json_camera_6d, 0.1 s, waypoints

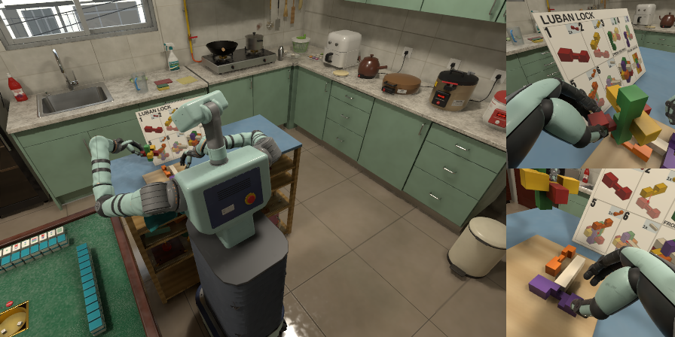R -352 -12 1404, -41 84 35, -56 -54 63, 32, tips 13 17 104, 18 61 105, 3 62 105. L -550 -78 1358, 69 53 49, 9 62 -78, 16, tips 14 -24 104, 20 -51 105, 4 -52 105. Base. Camera 927, -1 -78 -62
{"right": {"position": [-0.352, -0.012, 1.404], "rotation": [-0.720, -0.059, -0.692, -0.562, -0.536, 0.630], "gripper": 0.032, "thumb": [0.013, 0.017, 0.104], "index": [0.018, 0.061, 0.105], "middle": [0.003, 0.062, 0.105]}, "left": {"position": [-0.550, -0.078, 1.358], "rotation": [0.719, -0.583, -0.379, 0.087, 0.616, -0.783], "gripper": 0.016, "thumb": [0.014, -0.024, 0.104], "index": [0.020, -0.051, 0.105], "middle": [0.004, -0.052, 0.105]}, "base": [0.000, 0.000, 0.000]}

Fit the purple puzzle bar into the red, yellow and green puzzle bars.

{"right": {"position": [-0.347, -0.009, 1.408], "rotation": [-0.718, -0.126, -0.684, -0.540, -0.519, 0.663], "gripper": 0.032, "thumb": [0.012, 0.016, 0.104], "index": [0.018, 0.062, 0.105], "middle": [0.003, 0.062, 0.105]}, "left": {"position": [-0.550, -0.079, 1.358], "rotation": [0.718, -0.583, -0.379, 0.087, 0.616, -0.783], "gripper": 0.001, "thumb": [0.019, -0.056, 0.089], "index": [0.016, -0.029, 0.094], "middle": [0.004, -0.042, 0.100]}, "base": [0.000, 0.000, 0.000]}
